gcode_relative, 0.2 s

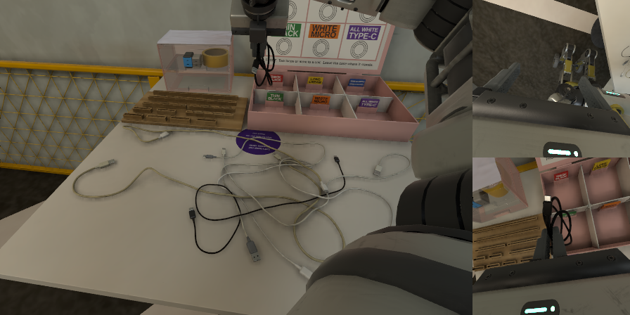R 516 -468 189, 38 -42 -83, -74 -68 1, 7. L 234 330 412, 0 0 -100, 0 -100 0, 110. Base. Head -40 42. Camera 104 -54 364, 57 -48 -67, -64 -77 0

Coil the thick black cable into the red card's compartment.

T1 G91 G1 X14.2 Y-41.0 Z-4.5 A0.2 B0.4 C-0.1 S0.1
